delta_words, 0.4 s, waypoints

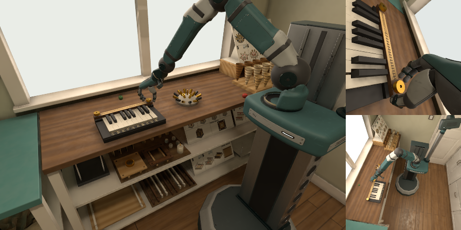R -129 503 952, 5 98 17, -95 0 31, 42, tips 15 18 125, 24 75 125, 7 75 125. Base. Camera 574, 0 54 84, 100 0 0

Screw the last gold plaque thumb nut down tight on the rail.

R left 1 near 1 tipaway 7 ccw 9 tipright 2 close 22t500512500i500496500m500487500 B500500500
